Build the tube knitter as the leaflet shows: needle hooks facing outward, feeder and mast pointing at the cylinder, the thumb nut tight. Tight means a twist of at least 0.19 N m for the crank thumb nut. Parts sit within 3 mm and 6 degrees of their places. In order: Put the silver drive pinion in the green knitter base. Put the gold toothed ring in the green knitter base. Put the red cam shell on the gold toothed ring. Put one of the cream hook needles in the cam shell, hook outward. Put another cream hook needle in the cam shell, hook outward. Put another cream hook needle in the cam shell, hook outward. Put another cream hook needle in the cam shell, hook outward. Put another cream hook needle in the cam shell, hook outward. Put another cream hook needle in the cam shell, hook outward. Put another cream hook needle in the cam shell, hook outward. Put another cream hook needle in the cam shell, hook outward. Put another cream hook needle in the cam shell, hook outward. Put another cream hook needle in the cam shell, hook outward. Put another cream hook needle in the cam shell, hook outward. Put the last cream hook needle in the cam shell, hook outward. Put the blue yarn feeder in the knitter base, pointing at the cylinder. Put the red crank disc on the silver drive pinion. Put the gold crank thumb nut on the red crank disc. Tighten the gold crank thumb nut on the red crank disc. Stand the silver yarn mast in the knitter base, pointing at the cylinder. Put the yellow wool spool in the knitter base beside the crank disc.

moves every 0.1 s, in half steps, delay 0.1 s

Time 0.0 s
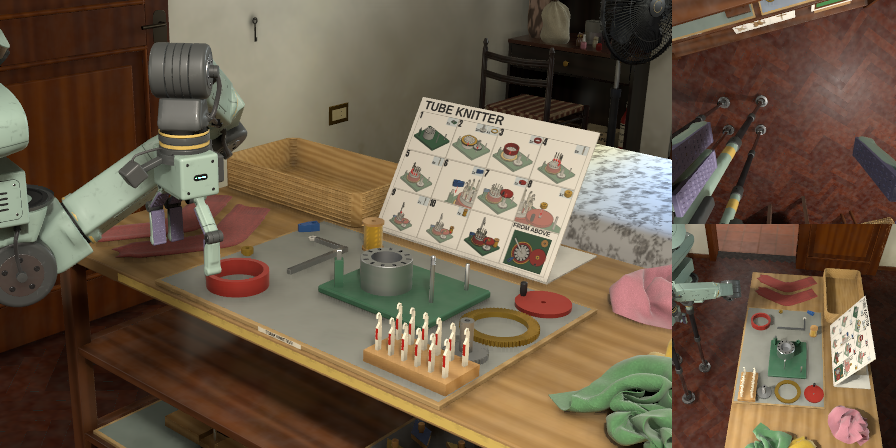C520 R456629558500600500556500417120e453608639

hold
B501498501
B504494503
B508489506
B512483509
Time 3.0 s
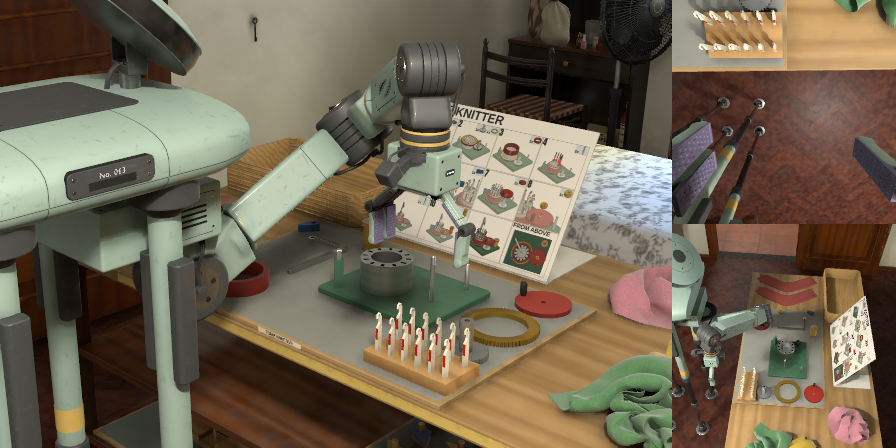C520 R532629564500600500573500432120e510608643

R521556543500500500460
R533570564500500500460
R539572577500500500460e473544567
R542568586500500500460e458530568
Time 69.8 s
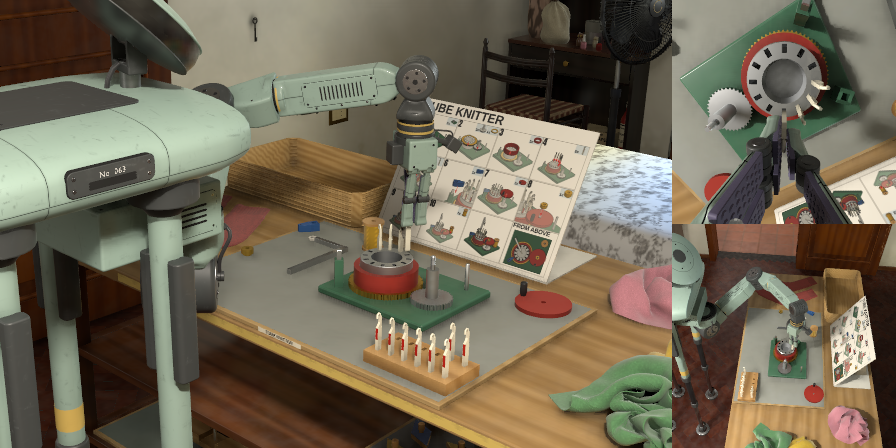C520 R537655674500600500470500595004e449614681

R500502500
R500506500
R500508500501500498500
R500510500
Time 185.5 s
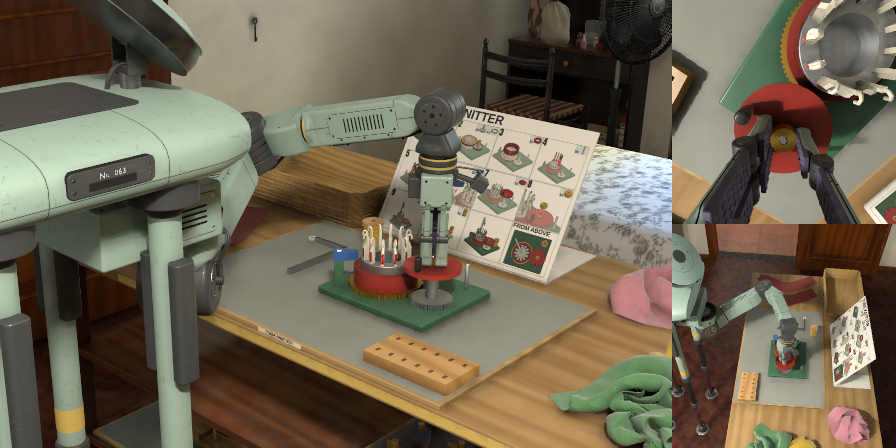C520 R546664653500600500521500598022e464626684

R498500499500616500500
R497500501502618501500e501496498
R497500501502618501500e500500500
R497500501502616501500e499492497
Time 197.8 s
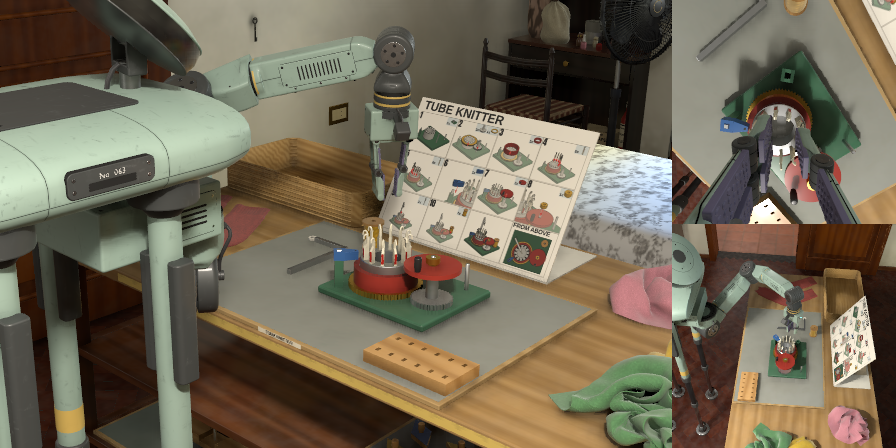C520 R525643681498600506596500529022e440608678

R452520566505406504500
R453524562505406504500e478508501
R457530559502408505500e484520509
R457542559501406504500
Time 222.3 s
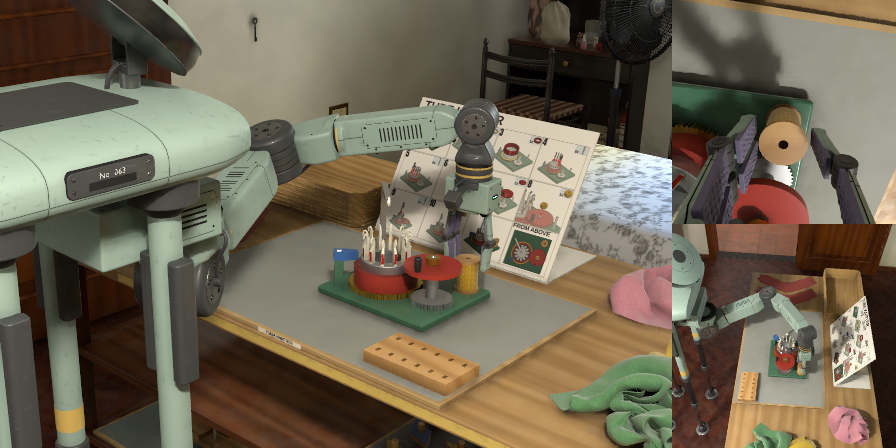C520 R562671667500600500582500443052e475630682

R488420485
R474410472500500500508
R465402461
R460406457
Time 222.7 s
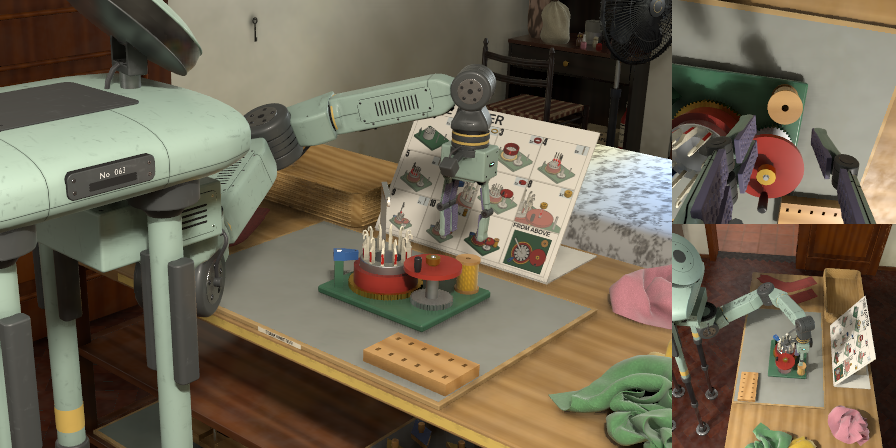C520 R559654663500600500582500443055e475622680

R465428461
R471450467
R483476482
R494492494
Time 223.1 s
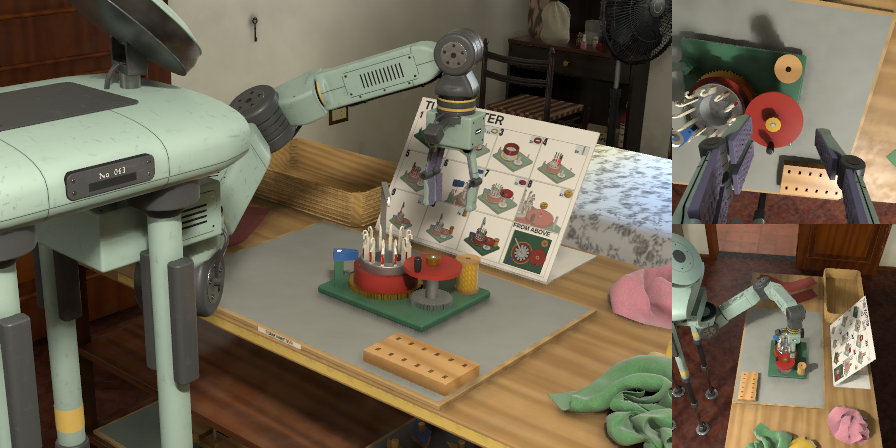C520 R552640655501600500582500443060e471614677

hold
hold
hold
hold
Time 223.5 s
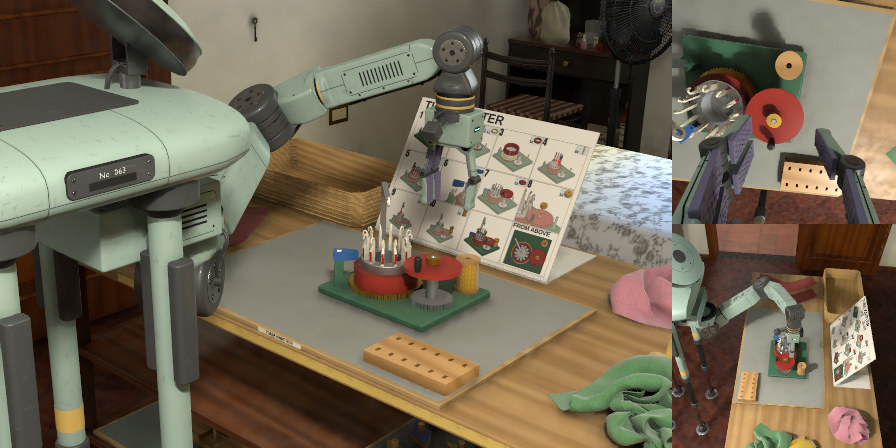C520 R551639655500600500582500443060e471613677

hold
hold
hold
hold
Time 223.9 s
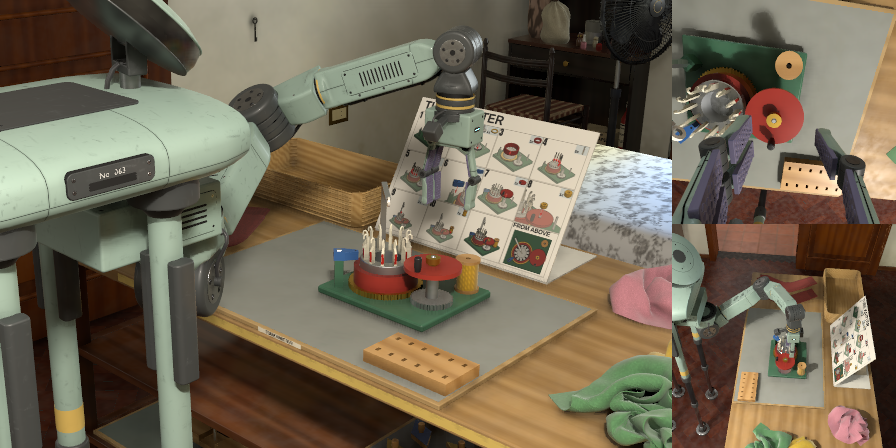C520 R551639655500600500582500443060e471613677

hold
hold
hold
hold
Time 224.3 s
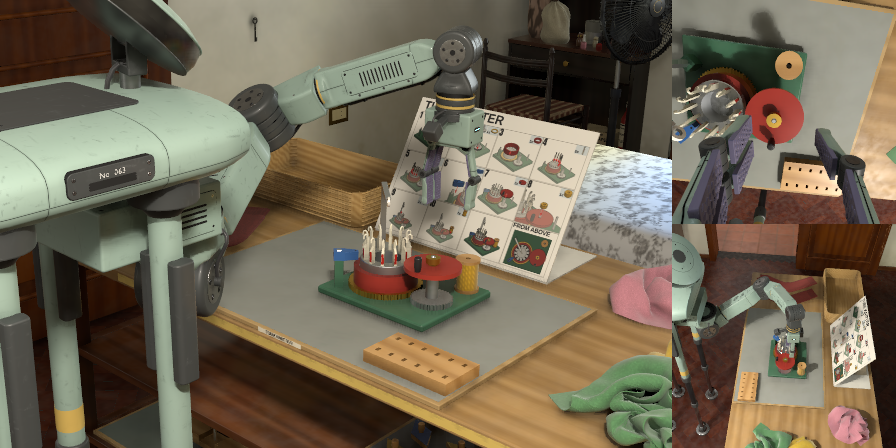C520 R551639655500600500582500443060e471613677

done
